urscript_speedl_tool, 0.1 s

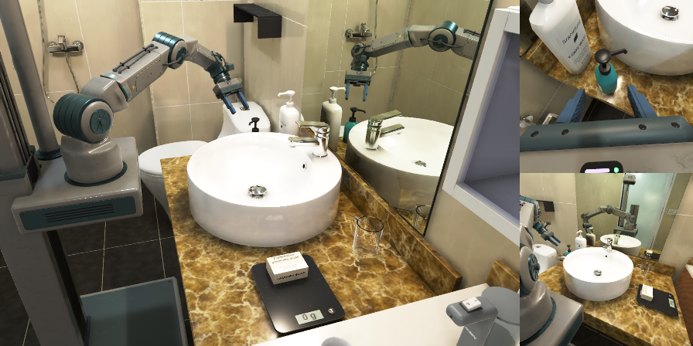R -74 557 1484, 52 71 -48, -68 1 -73, 64. Camera 730, 1 50 87, 100 -1 0

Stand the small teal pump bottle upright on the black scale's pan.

speedl(in_tool([0.021, -0.002, 0.121, 0.00, 0.00, 0.00]), a=5)
rq_move(106)
